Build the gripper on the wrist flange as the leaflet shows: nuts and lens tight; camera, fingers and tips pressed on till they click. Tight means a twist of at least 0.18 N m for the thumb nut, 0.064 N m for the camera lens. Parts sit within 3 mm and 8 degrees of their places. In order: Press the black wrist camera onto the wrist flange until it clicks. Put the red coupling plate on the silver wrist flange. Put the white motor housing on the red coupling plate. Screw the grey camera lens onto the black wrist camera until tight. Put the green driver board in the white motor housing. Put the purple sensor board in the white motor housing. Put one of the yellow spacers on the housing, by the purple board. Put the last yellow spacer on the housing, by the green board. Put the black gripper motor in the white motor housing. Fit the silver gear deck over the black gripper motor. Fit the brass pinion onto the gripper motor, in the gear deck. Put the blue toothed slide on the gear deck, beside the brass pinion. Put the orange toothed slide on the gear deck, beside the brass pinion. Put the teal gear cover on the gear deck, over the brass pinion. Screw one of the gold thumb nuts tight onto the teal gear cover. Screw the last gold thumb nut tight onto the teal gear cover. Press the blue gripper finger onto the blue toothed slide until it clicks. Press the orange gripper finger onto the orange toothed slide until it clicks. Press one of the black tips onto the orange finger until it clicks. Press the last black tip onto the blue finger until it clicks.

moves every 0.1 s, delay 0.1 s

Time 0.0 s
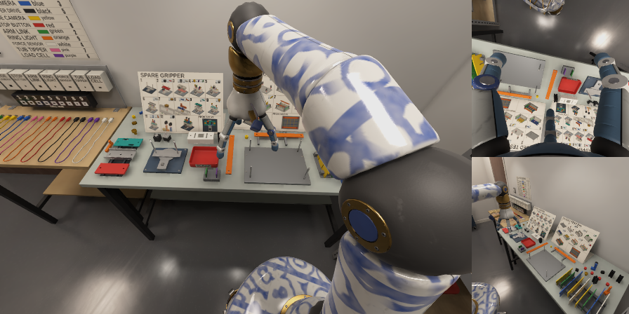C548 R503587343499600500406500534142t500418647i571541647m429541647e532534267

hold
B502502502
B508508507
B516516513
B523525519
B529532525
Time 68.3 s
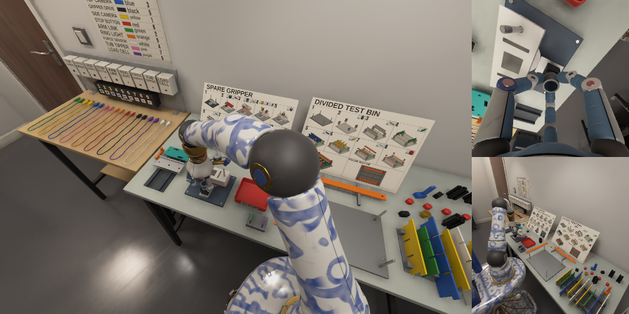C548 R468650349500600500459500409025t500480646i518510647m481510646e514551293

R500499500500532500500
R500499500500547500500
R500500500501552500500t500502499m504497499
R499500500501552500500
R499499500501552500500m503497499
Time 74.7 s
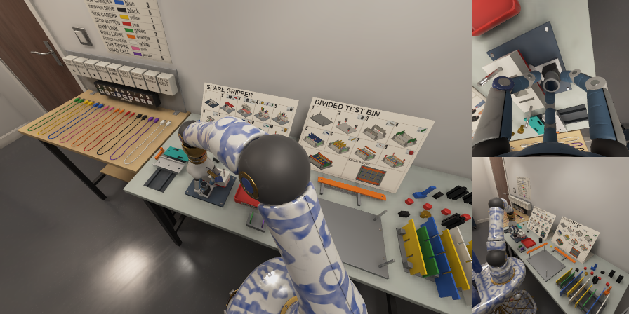C548 R468650349500600500408500462036t500474647i522513646m478513646e510551290

R500500500499448500500
R500500500500452499500
R501500500500470500500
hold
R500499500500499500500
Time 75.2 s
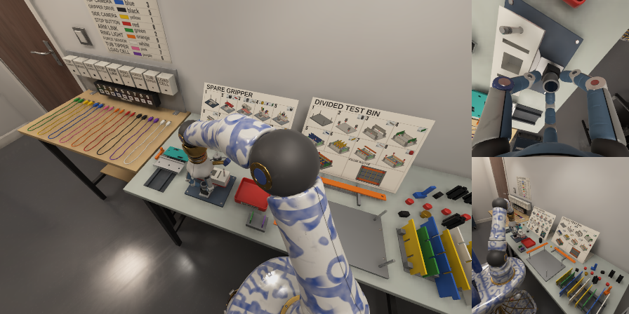C548 R468650349500600500460500409036t500474647i522513646m478512646e514551293

hold
Rt500503500i499499500m502499500
Rt500505500i494496500m504498500
Rt500505500i495497500m504498500
Rt500505500m504498500
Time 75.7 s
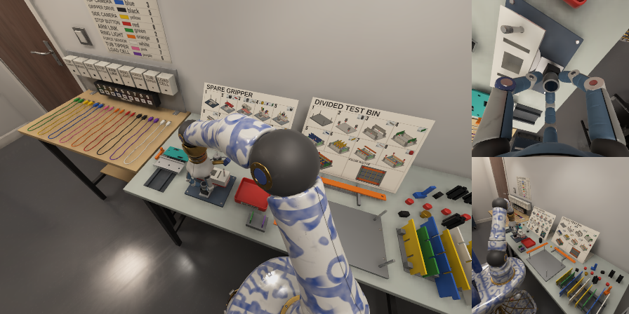C548 R468650349501600500459500409029t500478647i519511646m480511647e514551293

Rt500502500i499500500m501500500
Rt500502499i496498498m504498498
R500500500500504500500
R500500500500522500500t500503499i495497498m505497498
R500500500501541500500
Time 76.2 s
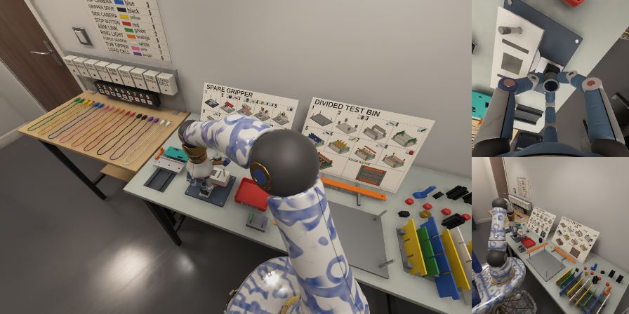C548 R468650349501600500453500412025t500481646i518510646m482511646e514551293

R500500500501550500500
R500499500501552501500
R500499500500552501500e489500491
R500500500500552500500i494499499
R500500500501552500500
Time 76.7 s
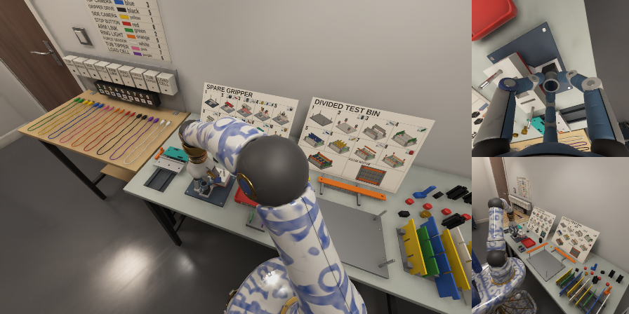C548 R468650349501600499400500495025t500481647i519509646m482510646e508551289

R500500500501552500500
R500500500501552500500
R500500501500552500500
R500500501500552500500
R500500501501552500500e488502492
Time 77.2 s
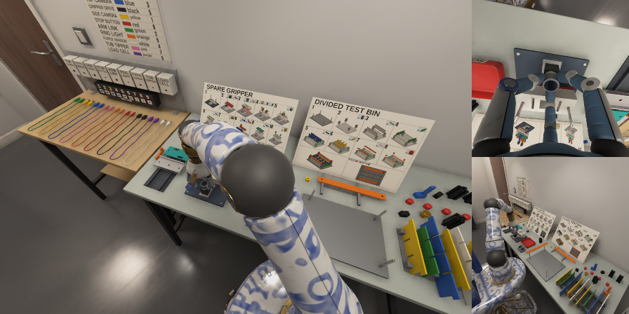C548 R468650349501600499433501574025t500481647i518510647m482510646e504551286

R500500500501552500500i494499498m502498499
R500500500501552500500
R501500501501552500500
R501500500501552500500
R501500500501552500500e487505491
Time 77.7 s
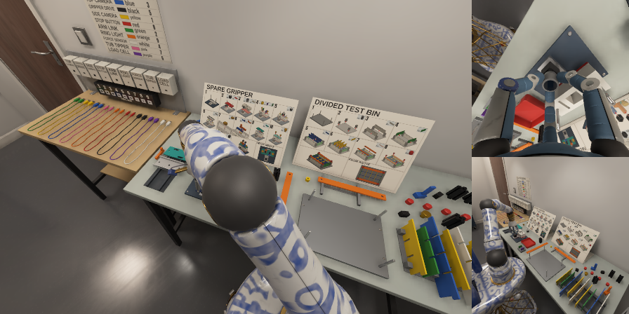C548 R468650349501600500525500597025t500480647i518510647m482509646e499553282

R501500500501552500500
R500500500501552500500
R501500500501552500500
R501500500501551500500
R501500500500552500500
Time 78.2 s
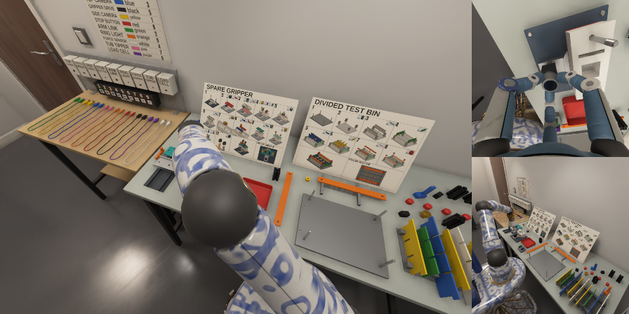C548 R468650349501600500594499533025t500480647i517510647m481509646e492556278

R501500499500552500500e486509492
R500500499501552500500t500504498i496498498
R500500499501552500500
R501500499500548500500
R501500499500530500500
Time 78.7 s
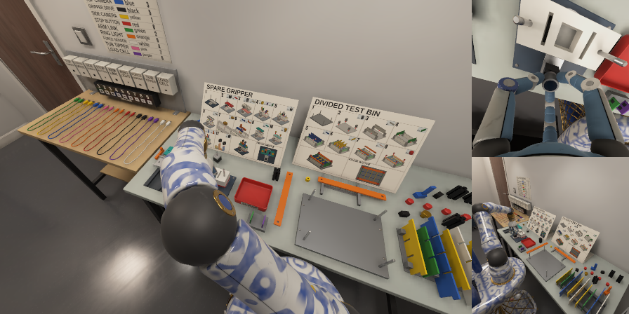C548 R468650349500600500580500440025t500480646i518510647m482509646e486560274

R500500499
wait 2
R500499499500500500500t500502499i498499499m501500500
Rt500499500i499500500m500500501
Ri501501500m499500500
Rt500499500i501501500m498501500
R500500500t500498500i502501500
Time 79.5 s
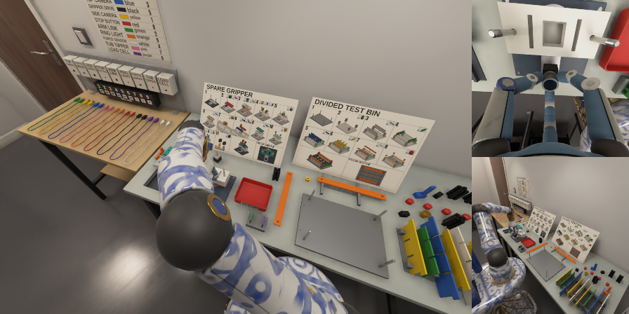C548 R468650349500600500568500427027t500478647i519510647m481509647e484561274

Rt500497500i502502500m497502500
Rt500497500i503502500
Rm498502500
hold
hold
R501500500500488500500m500501500
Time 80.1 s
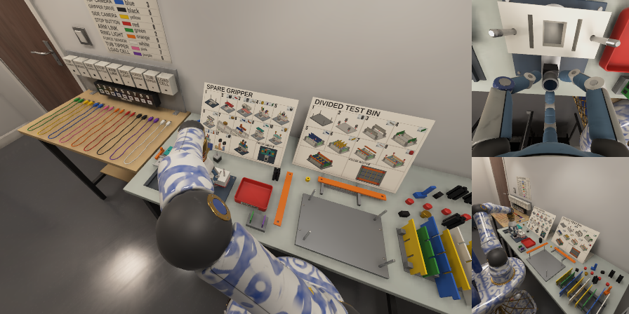C548 R468650349500600500568500427035t500475647i522512647m478512647e484561274

R501500500500467500500
R501499500499453500500
R500499500499449500500e509493506
R500500501500448500500
R500500500500448500500
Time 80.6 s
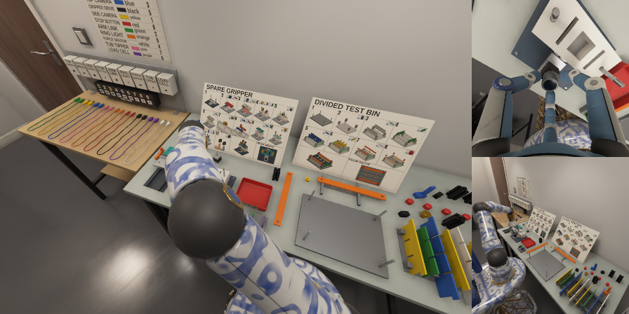C548 R468650349500600500599500489035t500475647i522512647m478513647e488558276

R501499500500448500500
R500499500499448500500
R500500501499448500500
R500500501500448500500
R501499500500448500500e510496505
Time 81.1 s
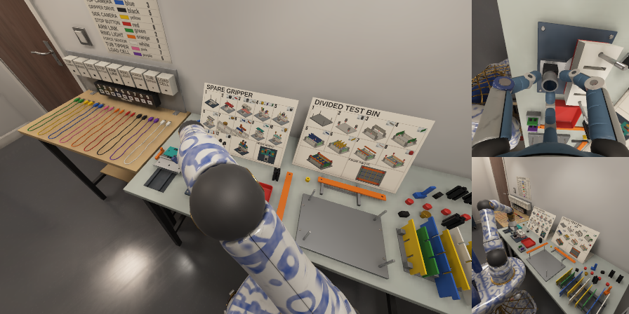C548 R468650350501600500564500577035t500475647i522512647m478513647e495555280

R501499500499448500500
R500500500499448500500
R500500500499449500500
R500500500500448500500
R500499500500448500500
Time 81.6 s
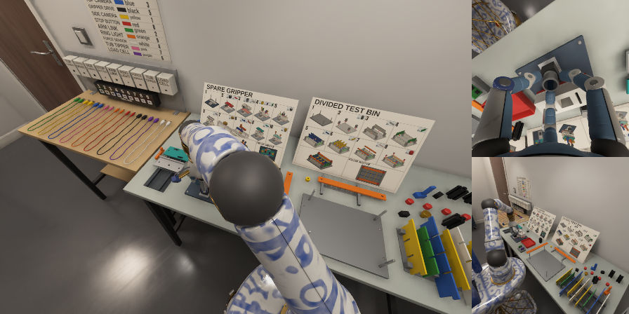C548 R468650349500600500471500596035t500475647i522512647m478513647e501552284

R501499500499449499500e508499506
R500500500499448499500
R500501500499448500500
R501500500499448500500
R500499500500448500500
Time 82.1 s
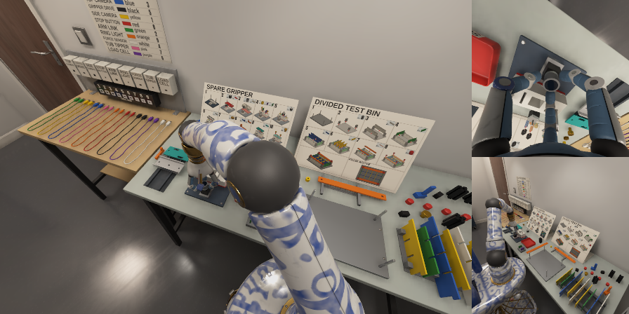C548 R468650349501600500404501529035t500475647i522512647m478513647e506551287

R500499500500448500500
R500500500499448500500e507500506
R500500500499448499500
R500500500500448499500
R501500500499449500500
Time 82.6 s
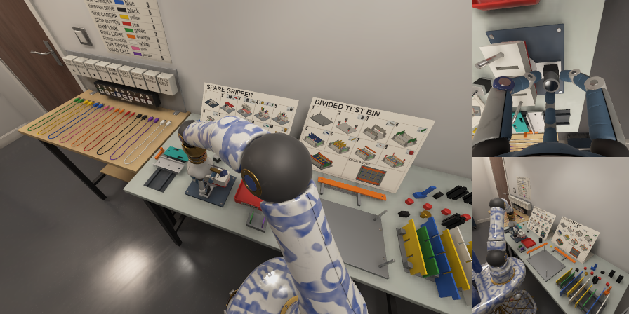C548 R468650349501600500423501436035t500475647i522512647m478513647e511551291

R500500500499460500500
R500500501500481500500
hold
hold
Rt500503500i497499500m503498500
R500499499500500500500t500509500i492496500m507496500
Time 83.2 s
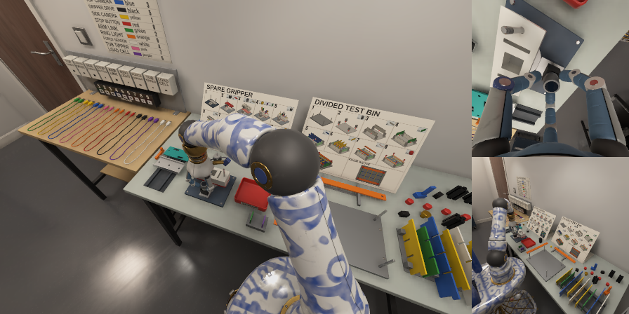C548 R468650350501600500459500409035t500475647i522512647m478513647e515551293

Rt500502499i497499499m502499499
R500500500t500503499i495497498m505497498
Rt500501499m504498498
Rt500504499i495497498m506497498
hold
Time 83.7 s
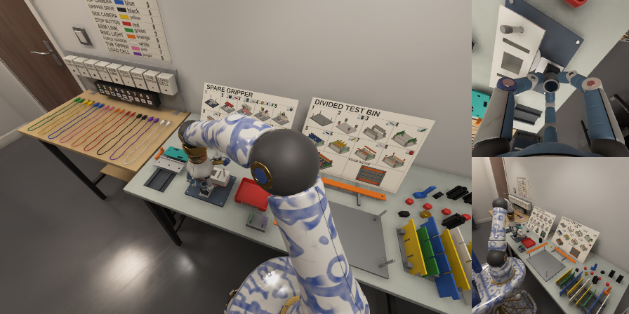C548 R468650349501600500459500409025t500481646i518510646m481511646e515551293

hold
R500499500500504500500
R500499500500522500500
R500499500501541500500
R501499500501550501500
R501499500501552501500i494499498e489499491
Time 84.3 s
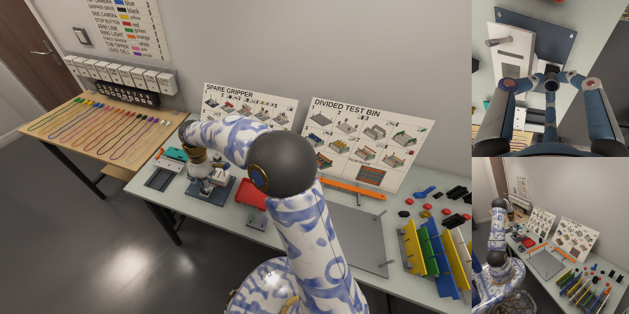C548 R468650349501600500433501426025t500481646i518510646m482511646e513551292

R500499500500552500500
R500499500500552500500m504496498
R500500501501552500500
R500499501501552500500
R500499501501552500500
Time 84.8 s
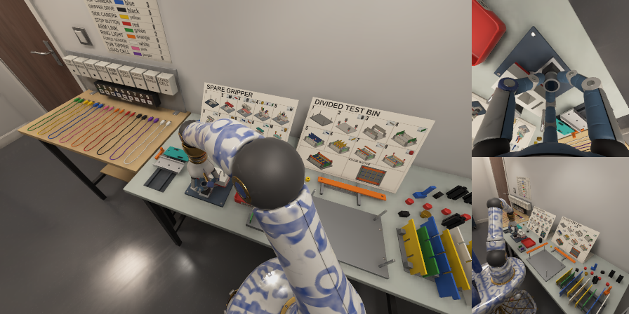C548 R468650349501600500403501525025t500481646i519510646m482510646e507551288

R500500501501552501500m504498499e488502492
R500500500501552501500
R500500500501552500500
R500500501500552500500
R500499501500552500500
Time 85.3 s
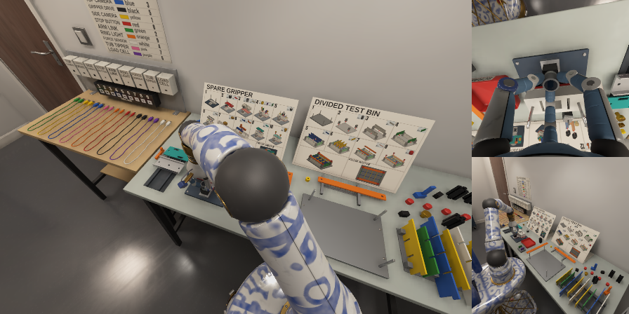C548 R468650349501600500458500591024t500481646i519510647m483510646e502552284

R501500501501552500500
R501500500501552500500e487504491
R500500500501552500500
R500500500501552500500
R501500500501552500500
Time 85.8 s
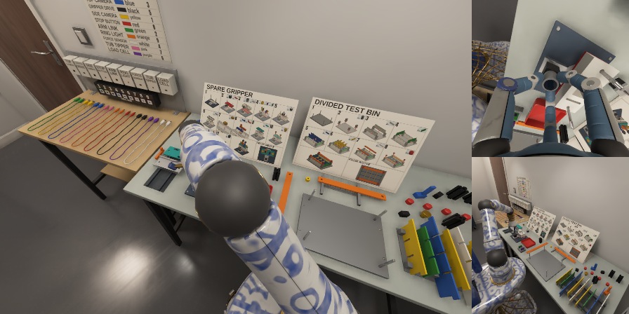C548 R468650349501600500552500586025t500480646i518509646m483511647e496554280

R500500500501552500500i495499499m501496499
R500500500500552500500
R500500500500552500500m500495499e486508493
R500500500501552500500
R500500499501552500500
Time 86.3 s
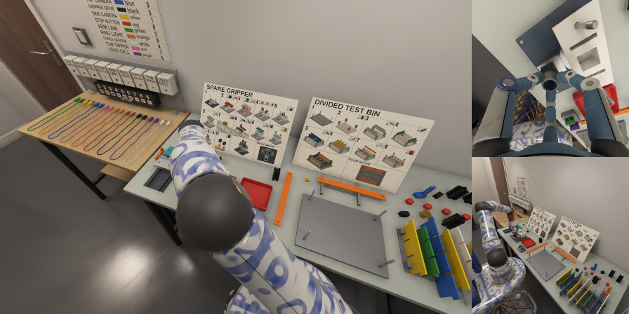C548 R468650349501600499600499504025t500479647i517509647m483510647e490557277

R501500499501552500500
R501500500500549500500m503496498
R500500500500531500500
hold
hold
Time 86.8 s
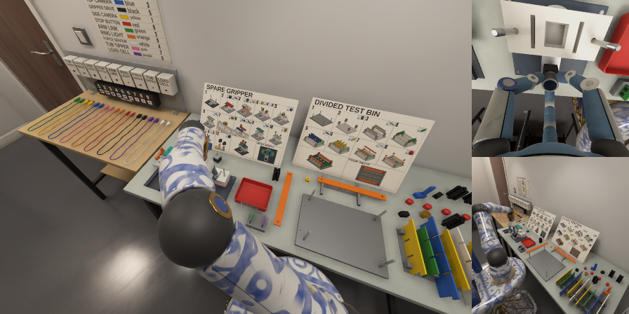C548 R468650349500600500569499428024t500480646i518509647m482509646e484561274

hold
Ri496500499m503498499
hold
Rt500503499i497500499m502498499
hold
Rm502498499
R501498499
R501497499
R501497500
R500496500
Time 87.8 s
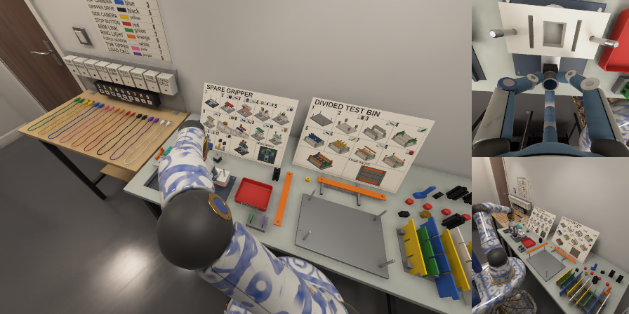C548 R468650349501600500568499427025t500479647i518509647m482509647e484561274

Rm502499500
hold
hold
Ri498498499m502500499
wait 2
Rt500502499i499499499m501500499
Rt500499500i500501500m500500501
Ri501501500m499500500
Rt500498500i501501500m498501500
Rt500498500i502501500m498501500
R501499500t500497500i503501500m497502500
Rt500497500i504502500m497503500
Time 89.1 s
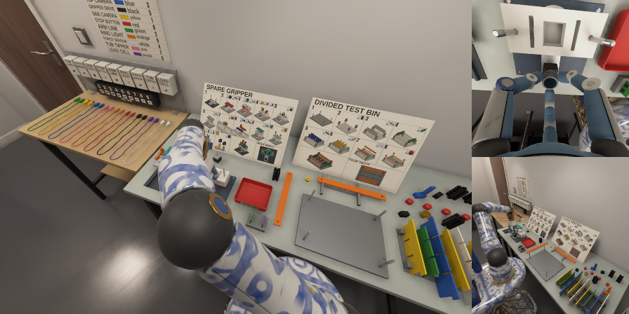C548 R468649349501600500568499427029t500477647i519511647m480510647e485561274

hold
Ri501501500
hold
R500498500
R500494500m501500500
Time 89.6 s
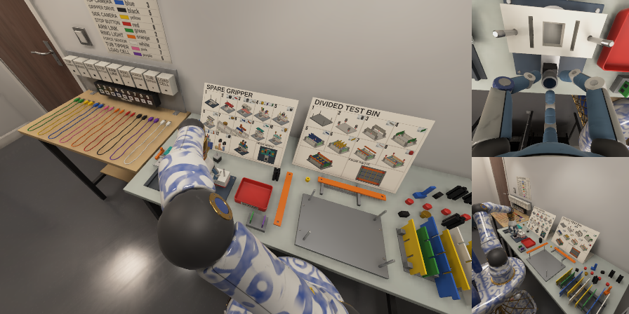C548 R468649349501600500568499427036t500474647i522513647m477513647e485561274

R500490500
R500488500
R500490500
R500494500
hold
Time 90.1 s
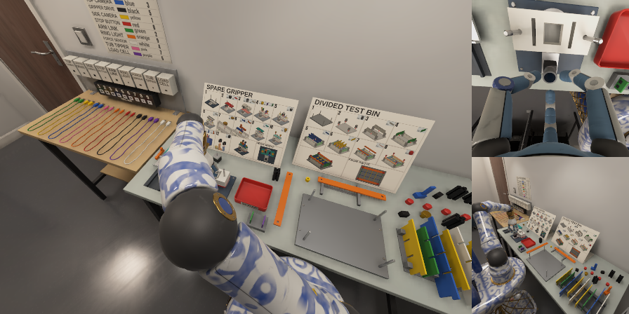C548 R468644349500600500568500427036t500474647i522513647m478513647e486559273

hold
hold
R512495492500494500500t500503500i498499500m502499500e505492491
R524490484500487500500t500503499i496498499m504498499
R530490481500478500500t500502500i498499500m503499500
R531494481499469500500t500502499i498499499m502498499
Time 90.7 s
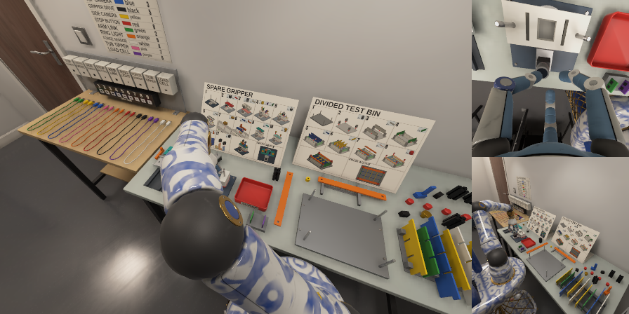C548 R473641346500600500575500434032t500476647i521512647m479512647e489555270

R531498481499465499500t500502499i498499499m502498499
R530499481500464499500t500501500i499499500m501499500
R530500481499464499500t500501500i498499499m502499499
R530502481499465500500
R529505482499465500500t500501501i499500501m500500501
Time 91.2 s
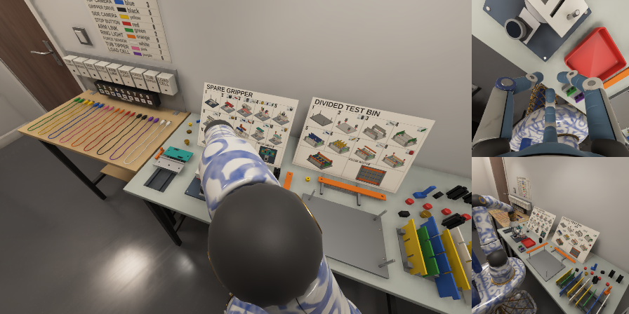C548 R489640336500600500600500491026t500479646i518510646m482510646e505542264

R529508482499465499500t500501500i499500500m501499500
R529513482500465499500i499499500m502499500
R528518482500467500500i500500501m500501500
R524522485499477500500i501500501m499501501
R518522489499489500500t500500501e498501503
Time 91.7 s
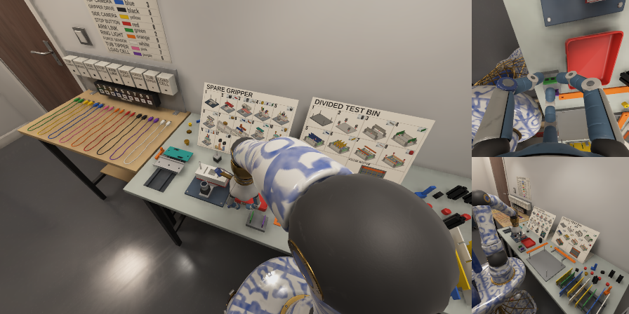C548 R505646326500600500584500554023t500480646i517510646m484509646e520535261

R509514494500496499500e495501502
Re498500501
R501500500500500500500
hold
R500500500
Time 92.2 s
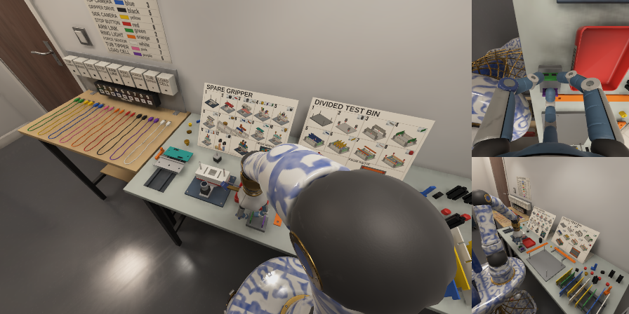C548 R510652322500600500578500562025t500480647i518510647m482510647e520535262

hold
hold
R501507499
R502514498500499500500
R501514499
R501510500
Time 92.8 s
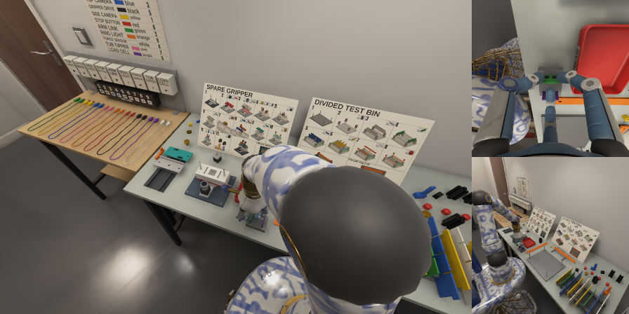C548 R511656322500600500578500563025t500480647i518510647m482510647e518536264

hold
R500501500
hold
R500500500
Rt500504500i497499500m503498500
Rt500506500i495497500m505497500
Rt500506500m505497500
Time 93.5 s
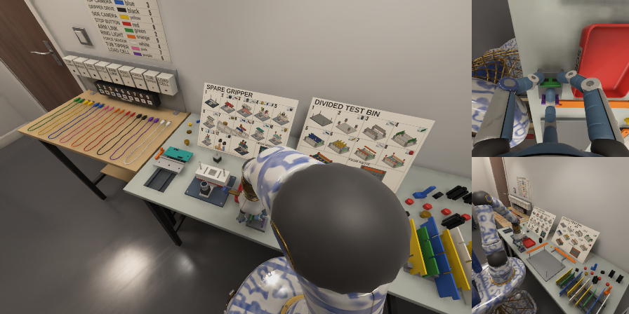C548 R511658322500600500578500563024t500481647i517510647m483510647e517537265

Rt500506500i495497500m505497500
Rt500505500i495497500m505497500
Rt500502499i497498499m503498499
Rt500505498i495497497m506497497
Rt500507496i492495495m509494494
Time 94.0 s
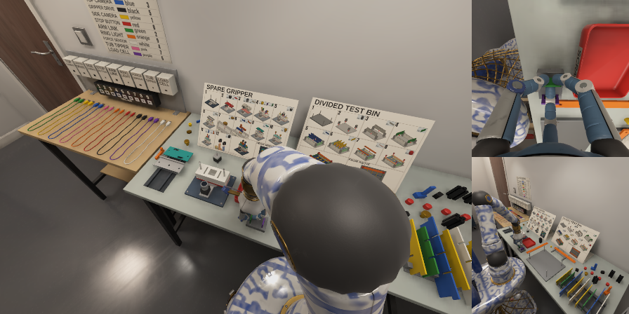C548 R511658322500600500578500563008t500489647i510506647m489506647e517537265

Rt500509495i490495494m511493493
Rt500508496
hold
hold
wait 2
R499499500
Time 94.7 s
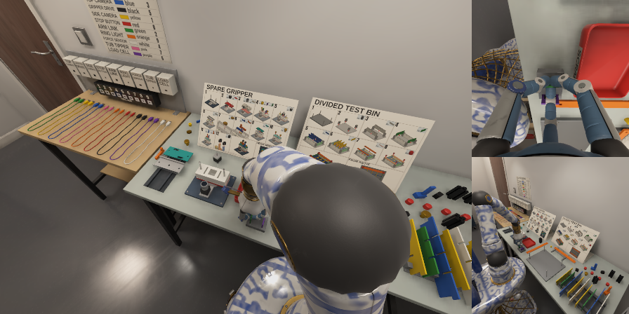C548 R511658322500600500578500563002t500492646i507503644m491506646e517537265

hold
hold
hold
R500497500
R500494500
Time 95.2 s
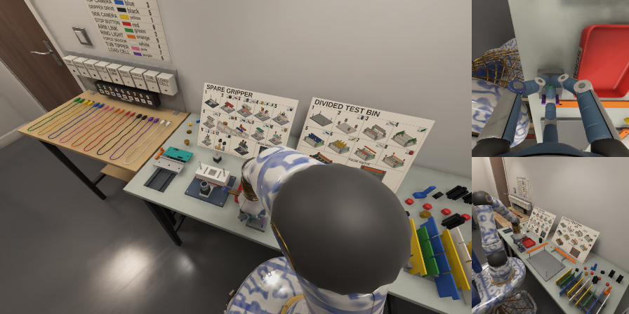C548 R510658322500600500578500563002t500492646i507503644m491506646e517537265

R500492500
R500492500
R500492500
R500491500
R500488500
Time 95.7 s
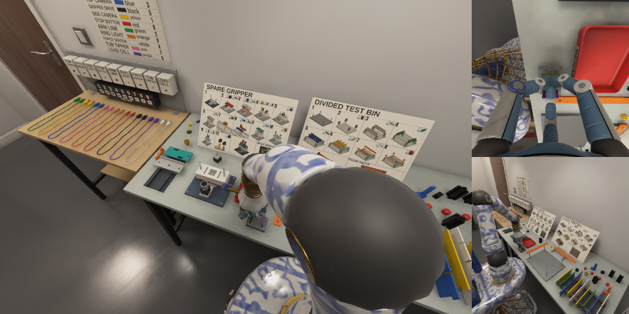C548 R510653322500600500578500563002t500492645i507503644m491506646e520535263

R500486500
R500480500
R501476500
R501483499
R500494500
